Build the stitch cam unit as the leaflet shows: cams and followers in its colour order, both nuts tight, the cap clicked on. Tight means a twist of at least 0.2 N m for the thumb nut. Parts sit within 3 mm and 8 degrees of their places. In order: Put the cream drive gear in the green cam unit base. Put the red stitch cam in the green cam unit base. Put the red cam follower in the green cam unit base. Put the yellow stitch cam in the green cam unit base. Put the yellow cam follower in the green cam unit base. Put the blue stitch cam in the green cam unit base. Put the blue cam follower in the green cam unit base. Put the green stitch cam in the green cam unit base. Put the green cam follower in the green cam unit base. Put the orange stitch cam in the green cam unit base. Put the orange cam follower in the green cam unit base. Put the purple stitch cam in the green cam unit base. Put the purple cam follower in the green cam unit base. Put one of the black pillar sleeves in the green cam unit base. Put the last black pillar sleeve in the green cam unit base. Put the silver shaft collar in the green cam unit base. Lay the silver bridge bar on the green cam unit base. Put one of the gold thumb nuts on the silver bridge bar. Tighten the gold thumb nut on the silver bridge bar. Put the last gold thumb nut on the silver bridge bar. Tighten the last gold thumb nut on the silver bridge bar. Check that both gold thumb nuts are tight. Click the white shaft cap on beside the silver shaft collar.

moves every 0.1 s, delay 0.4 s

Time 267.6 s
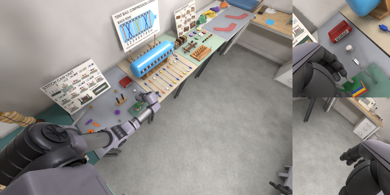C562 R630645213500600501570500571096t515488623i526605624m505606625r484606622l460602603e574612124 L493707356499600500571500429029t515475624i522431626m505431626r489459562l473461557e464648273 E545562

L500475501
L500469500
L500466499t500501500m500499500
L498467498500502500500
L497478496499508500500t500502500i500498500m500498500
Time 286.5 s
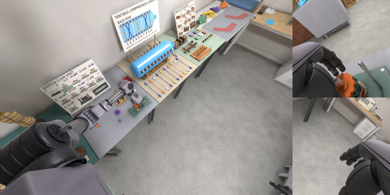C562 R630645213500600501570500571096t515488623i526605624m505606625r484606622l460602603e574612124 L483708345499600499412500548054t515488624i524419626m505419625r489459563l473463558e424641293 E545562

L500485500
L499475500
L499468501
L499465501
L498467498500501500500t500498500i500502500m500502500
L488476492500506500500t500497500
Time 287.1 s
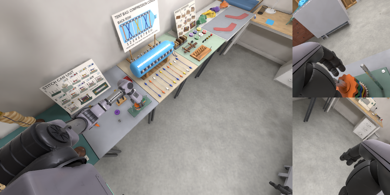C562 R630645213500600501570500571096t515488623i526605624m505606625r484606622l460602603e574612124 L483704345499600499412500548054t515488624i524419626m505419626r489460566l473463559e421640293 E545562

L477486486500512500500t500492499i500504499m500504499r500499498l500499499
L467495480499516500500t500498500i500502500m500503500r500500501l500500501
L463500477499518500500t500496500i500505500m500505500r500500501l500500501
L461502477500519500500t500497500m500505500
L460504478500520500500t500496500i500505500m500505500
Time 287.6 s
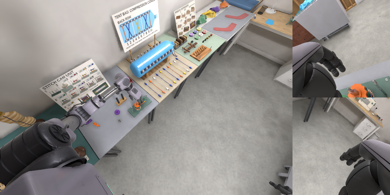C562 R630645213500600501570500571096t515488623i526605624m505606625r484606622l460602603e574612124 L479689343499600500415499552050t515486624i523420626m505421626r489460566l473463559e409634296 E545562

L458509481500520500500t501500500i500501500m500501500
L458515484499519500500t500496499i500503499m500502499r500500499l500500499
L458518487499519500500t500500501i500501500m500502500r500500499l500500499
L458518488499519500500t500497500i500503500m500503500r500500501l500500501
L457518488500520500500i500501500m500501500r500500501l500500501
